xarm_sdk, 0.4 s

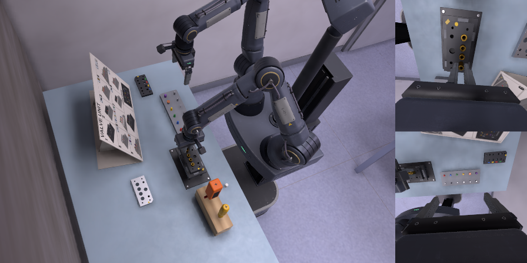R 358 -266 321, 0 0 -100, 0 -100 0, 110. L 415 -24 112, 0 0 -100, 100 -1 0, 13. Base. Camera 773 490 1349, -30 -40 -86, -90 42 12
right.set_servo_cartesian([358.4, -266.2, 321.2, -180.0, 0.0, -0.1])
right.set_gripper_position(850)
left.set_servo_cartesian([415.0, -24.4, 112.3, 179.8, 0.1, 89.3])
left.set_gripper_position(98)
base.move(0.0, 0.0, 0.0)

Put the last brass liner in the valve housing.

right.set_servo_cartesian([358.6, -266.3, 321.1, -180.0, -0.1, -0.1])
left.set_servo_cartesian([415.4, -24.7, 109.8, 179.7, 0.2, 89.3])
left.set_gripper_position(49)
base.move(-0.1, 0.0, 0.0)
